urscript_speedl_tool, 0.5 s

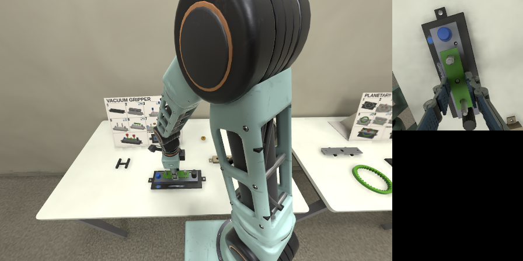R -95 598 308, 0 100 0, -2 0 100, 31. Base. Camera 675, 0 71 70, 100 0 0

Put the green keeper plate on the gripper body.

speedl(in_tool([-0.001, 0.000, 0.022, 0.00, 0.00, 0.00]), a=5)
rq_move(255)
set_base([0.000, 0.000, 0.000])
